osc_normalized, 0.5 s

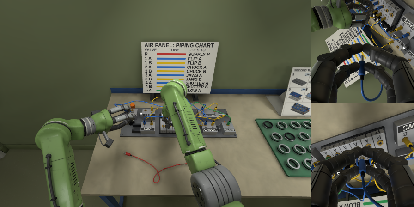R 574 -85 149, 24 -8 -97, 31 95 0, 0, tips 18 -6 146, 18 6 146, -18 11 147, -18 -12 146. L 499 106 281, 61 -69 -39, 4 51 -86, 0, tips 18 7 146, 18 -6 146, -18 -11 147, -18 11 146. Base. Head 0 46. Camera 114 1 746, 70 0 -72, 0 -100 0

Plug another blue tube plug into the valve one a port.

[0.007, 0.003, 0.003, -0.002, 0.005, -0.033, 1.00, 0.000, 0.000, 0.000, 0.000, 0.000, 0.000, 0.000, 0.000, 0.000, 0.000, 0.000, 0.000, -0.003, 0.039, -0.140, 0.451, -0.097, -0.041, 1.00, 0.000, 0.000, 0.000, 0.000, 0.000, 0.000, 0.000, 0.000, 0.000, 0.000, 0.000, 0.000, 0.000, 0.000, 0.000, 0.000, 0.000]
